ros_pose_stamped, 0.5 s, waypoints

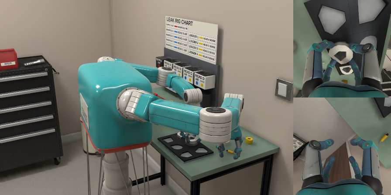R 379 -361 99, 0 0 -100, 99 11 0, 57, tips 0 -36 123, 36 0 123, 0 35 123, -36 0 123. L 350 -100 41, 0 0 -100, -80 -60 0, 47, tips 0 30 122, 34 0 123, 0 -30 122, -34 0 123. Base. Camera -304 -1295 752, 32 88 -35, 94 -35 -2
right_pose: {position: {x: 0.3789, y: -0.3611, z: 0.0991}, orientation: {x: -0.667, y: -0.745, z: -0.001, w: 0.002}}
right_gripper: {position: 0.0575}
right_thumb: {thumb_x: 0.0000, thumb_y: -0.0357, thumb_z: 0.1231}
right_index: {index_x: 0.0356, index_y: 0.0000, index_z: 0.1229}
right_middle: {middle_x: 0.0000, middle_y: 0.0352, middle_z: 0.1228}
right_ring: {ring_x: -0.0358, ring_y: 0.0000, ring_z: 0.1229}
left_pose: {position: {x: 0.3497, y: -0.1002, z: 0.0413}, orientation: {x: 0.895, y: -0.446, z: -0.001, w: 0.001}}
left_gripper: {position: 0.0471}
left_thumb: {thumb_x: 0.0000, thumb_y: 0.0304, thumb_z: 0.1224}
left_index: {index_x: 0.0344, index_y: 0.0000, index_z: 0.1228}
left_middle: {middle_x: 0.0000, middle_y: -0.0302, middle_z: 0.1221}
left_ring: {ring_x: -0.0344, ring_y: 0.0000, ring_z: 0.1229}
base: {forward: 0.0000, left: 0.0000, turn_left: 0.000}

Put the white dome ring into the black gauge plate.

right_gripper: {position: 0.0579}
right_thumb: {thumb_x: 0.0000, thumb_y: -0.0362, thumb_z: 0.1230}
right_index: {index_x: 0.0350, index_y: 0.0000, index_z: 0.1228}
right_middle: {middle_x: 0.0000, middle_y: 0.0358, middle_z: 0.1227}
right_ring: {ring_x: -0.0364, ring_y: 0.0000, ring_z: 0.1229}
left_pose: {position: {x: 0.3491, y: -0.0985, z: 0.0359}, orientation: {x: 0.895, y: -0.445, z: -0.001, w: 0.001}}
left_gripper: {position: 0.0324}
left_thumb: {thumb_x: 0.0000, thumb_y: 0.0175, thumb_z: 0.1176}
left_index: {index_x: 0.0105, index_y: 0.0000, index_z: 0.1146}
left_middle: {middle_x: 0.0000, middle_y: -0.0118, middle_z: 0.1152}
left_ring: {ring_x: -0.0107, ring_y: 0.0000, ring_z: 0.1146}
